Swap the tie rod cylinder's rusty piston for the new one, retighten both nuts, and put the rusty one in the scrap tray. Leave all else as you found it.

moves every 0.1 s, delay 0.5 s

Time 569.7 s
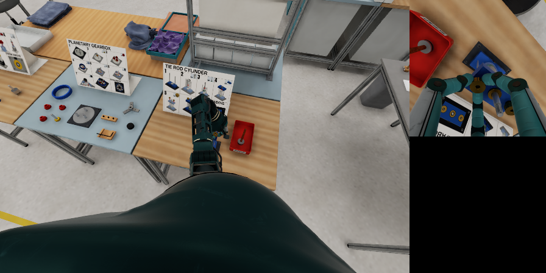C560 R511694361500600500401500516019t500483652i515508651m484509652e497629299

R500499500500509500500
R500499500500503500500i468482475m535479473
hold
Ri468482475m534479473
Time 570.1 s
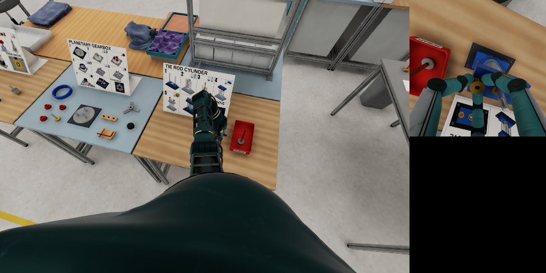C560 R511694361500600500411500547019t500484652i514508651m483510653e498624306

hold
hold
R500498501t500527484i468483476m534479473
hold
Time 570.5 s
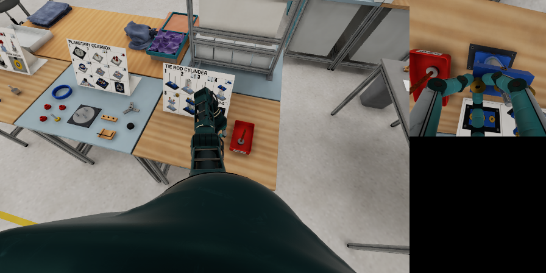C560 R511694361500600500418500557019t500484652i515509652m484509652e499622307

hold
R501498501500508500500
R501498500500513500500
R501498500500510500500
R501498501500505500500
Ri468483476m534480474
Ri468483476m534480474
Rt500521489i475487483m527484482
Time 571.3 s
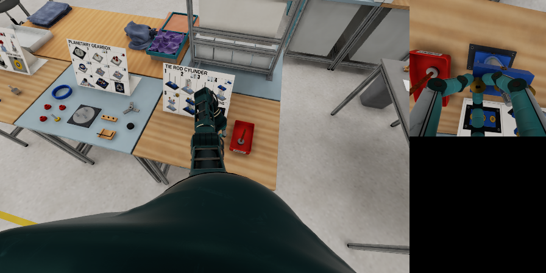C560 R511694361500600500421500562019t500484652i515509652m484509652e499620309

Rt500507497i491495496m510494496
Rt500499500i500500501m499500500
Rt500499500i501500500
Rt500499499i501500499m498501499
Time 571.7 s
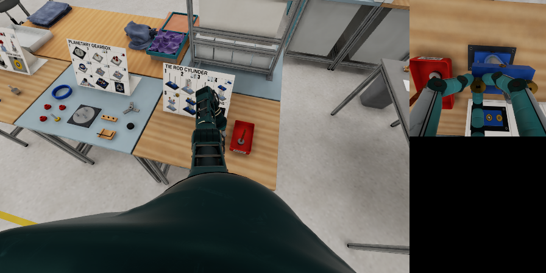C560 R511694361500600499425500566019t500484652i515509652m484509652e499619309

Rt500498499i501500498m498501499
Rt500494500i503502499m495503500
Rt500490500i508505499m493504500
Ri509505500
Ri505503501
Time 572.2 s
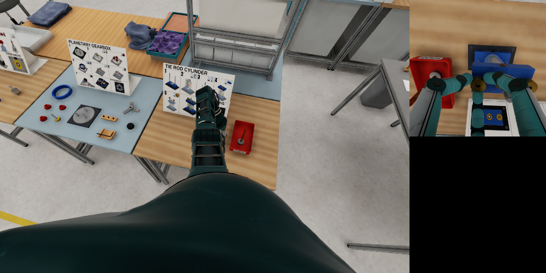C560 R511693361500600500425500566023t500481653i517510653m482510653e499619310

hold
hold
R500500499500499500500
R500499500500492500500
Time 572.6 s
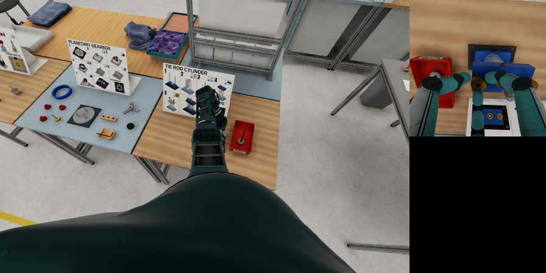C560 R511693361500600500426500567036t500474652i522513652m477513652e499619310

R499497500500482500500
R499498500500467500500
R500500500500453500500
R500500499500447500500
R500500499501448500500
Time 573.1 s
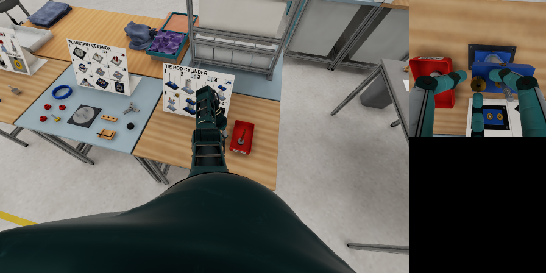C560 R511693361500600500424500565043t500471652i526515653m475515652e499620309

R501501499501460500500
R501503499500475499500
R500503500500489499500
R499502500500497500500
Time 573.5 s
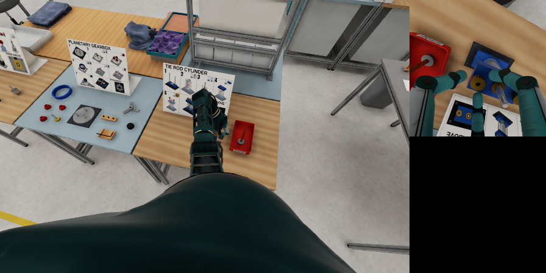C560 R511693361500600499401500516043t500471652i526515653m475515652e498631297

hold
R500500500
Rt500502500i497498500m502499500
Rt500508500i492495500m507496500
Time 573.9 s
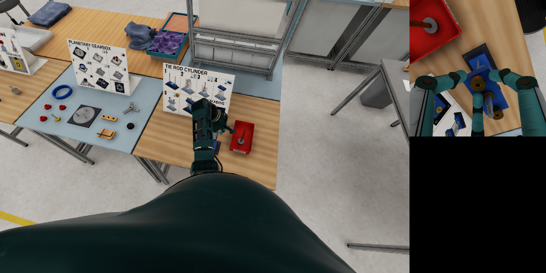C560 R511693361501600499406500465043t500471652i526515653m475515652e498637290

Rt500511500i489494500m510494500
Rt500511500i489494499m510494500
Rt500504499i494496497m505497498
Rt500514493i481489488m519489489
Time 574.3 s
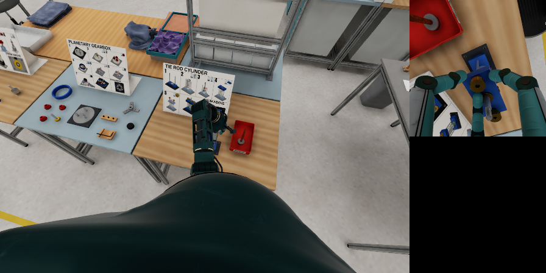C560 R511693361500600500407500464042t500471652i526515653m475515652e498637289

Rt500523486i471483478m529483478
Rt500525485i469482476m531482476
Rt500525485i469482476m532482476
Rt500525485i468481475m532481475
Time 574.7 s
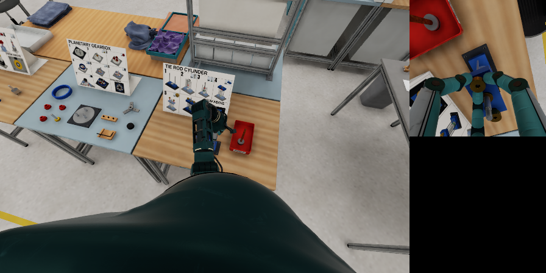C560 R511693361500600500407500464022t500481653i516510653m483510653e498637289

Rt500525484i467481474m533481474
Rt500526484i467481473m534481473
Rt500527483i466480472m534480472
R500498500501501500500i465480471m535480471
R500498500501506500500t500528482i464479470m536479470
R500498500500512500500t500529481i464479469m537479469
R500498500500509500500t500532478i461477464m539477464
R500498500500504500500i461477463m540477463
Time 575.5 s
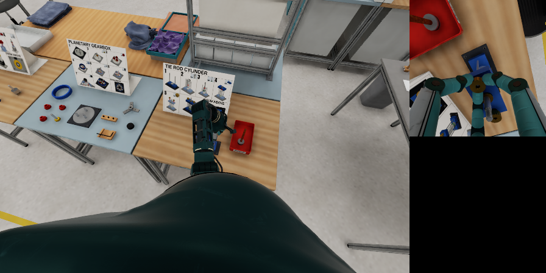C560 R511694361500600500407500464019t500483651i515509651m484509651e498637289

hold
hold
hold
hold
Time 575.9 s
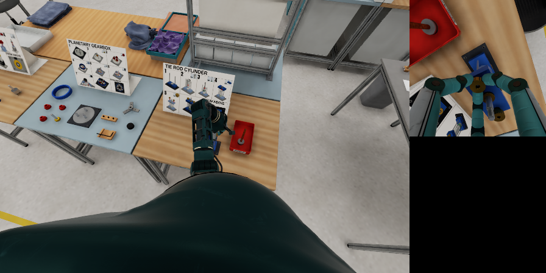C560 R511694361500600500403500474018t500483651i515509651m484509651e498636291

R500497500
hold
hold
R500497500500508500500
R500497500500513500500
R500497500500510500500
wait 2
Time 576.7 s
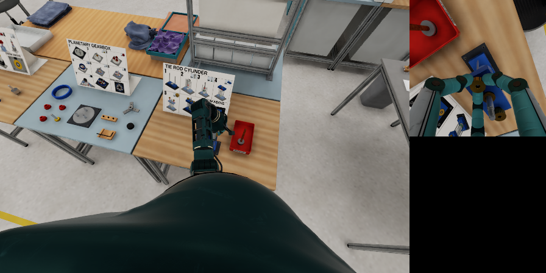C560 R511694361500600500403500475018t500483651i515508651m484509651e498635291

R500497500500508500500
R500497500500514500500
R500497500500511500500
hold
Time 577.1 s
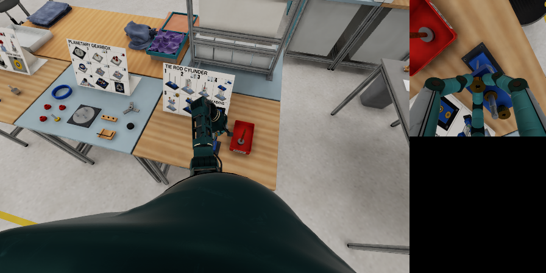C560 R511694361500600500401500486018t500483651i515509651m484509651e498634293

hold
R500497499500508500500
R500497499500514499500
R500497500500510499500
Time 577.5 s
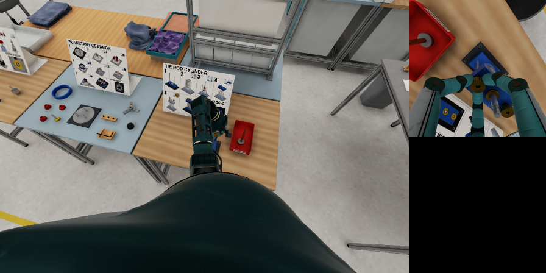C560 R511694361500600500400500498018t500483651i515509651m484509651e497632295

R500497500500504500500
hold
hold
R500497500500508500500
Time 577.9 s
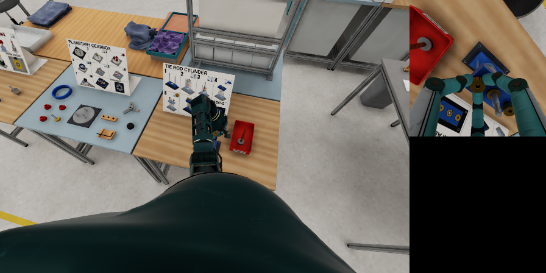C560 R511694361500600500400500508018t500483651i515508651m484509651e497631297

R500497500500514500500
R500497500500511500500
hold
hold
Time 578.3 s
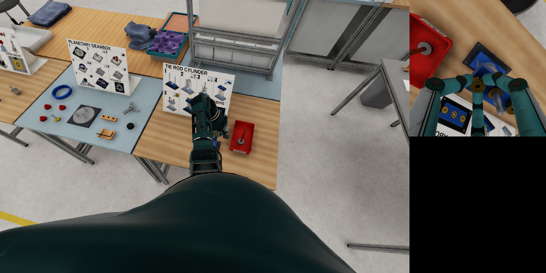C560 R511694361500600500401500511018t500483651i515509651m484509651e497631298

R500497500501508500500
R500497500501514500500
R500497500500511500500
hold
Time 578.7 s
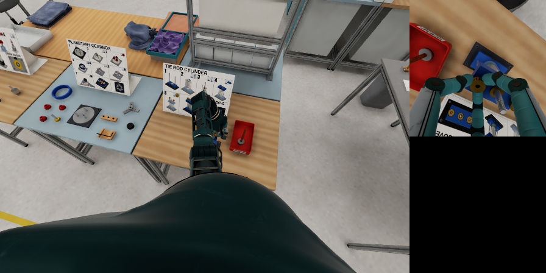C560 R511694361500600499403500522018t500483651i515509651m484509651e497629300

R500497500500503500500
hold
hold
R500497500500509500500
